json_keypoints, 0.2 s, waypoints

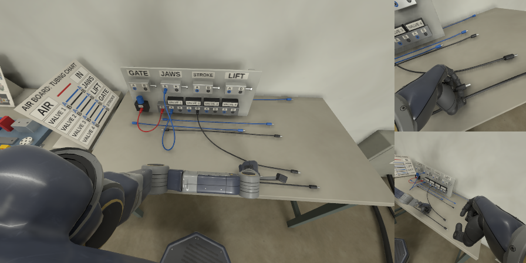R 381 -475 1270, 1 45 -89, 82 51 26, 10, tips 17 29 106, 18 64 108, 6 44 74, -10 40 66, -21 39 59. L 472 -91 852, 13 -36 -92, -94 -33 0, 1, tips 17 -35 106, 19 -57 108, 6 -44 65, -10 -41 57, -22 -41 52. Base. Head 24 50. Camera 103 28 1513, 59 26 -77, 41 -91 0
{"right": {"points": [380.6, -528.5, 1377.8, 369.3, -482.5, 1266.5, 393.6, -467.4, 1274.2], "thumb": [17.2, 29.3, 106.5], "index": [17.7, 64.1, 108.1], "middle": [6.4, 43.8, 73.8], "ring": [-9.8, 40.1, 66.3], "little": [-21.1, 39.0, 59.3]}, "left": {"points": [457.4, -47.4, 963.1, 462.6, -94.4, 852.3, 482.2, -87.5, 852.2], "thumb": [17.4, -34.7, 105.6], "index": [18.9, -57.2, 107.8], "middle": [6.4, -43.8, 64.8], "ring": [-9.9, -41.1, 57.4], "little": [-21.6, -40.7, 52.5]}, "base": [0.0, 0.0, 0.000], "head": [0.419, 0.872]}

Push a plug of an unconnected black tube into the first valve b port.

{"right": {"points": [380.2, -527.1, 1378.7, 368.7, -481.3, 1267.3, 393.4, -466.0, 1275.2], "thumb": [17.2, 30.1, 105.9], "index": [17.6, 64.0, 108.1], "middle": [6.4, 44.1, 73.8], "ring": [-9.8, 40.2, 66.4], "little": [-21.5, 39.7, 58.6]}, "left": {"points": [500.4, -21.1, 1020.1, 508.5, -74.0, 912.2, 527.7, -67.2, 912.3], "thumb": [21.0, -55.9, 92.6], "index": [22.8, -36.1, 93.4], "middle": [6.4, -44.9, 63.1], "ring": [-9.8, -42.6, 55.8], "little": [-21.6, -41.6, 50.7]}, "base": [0.2, -0.8, -0.001], "head": [0.415, 0.872]}
